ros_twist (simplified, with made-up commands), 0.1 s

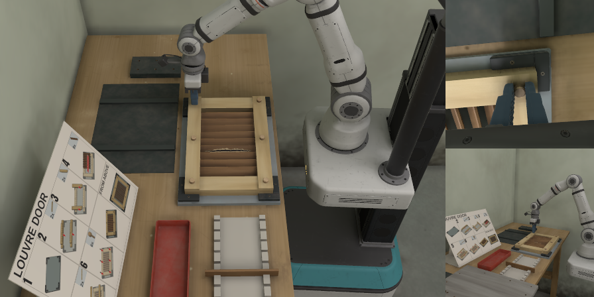R 523 -46 46, 0 0 -100, 5 -100 0, 13. Base. Camera 374 1135 1175, 3 -66 -75, -100 -5 0

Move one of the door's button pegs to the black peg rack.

twist: {linear: {x: -0.005, y: -0.001, z: 0.013}, angular: {x: 0.00, y: 0.00, z: 0.00}}
gripper: {position: 0.000}
cmd_vel: {linear: {x: 0.000, y: 0.000}, angular: {z: 0.00}}
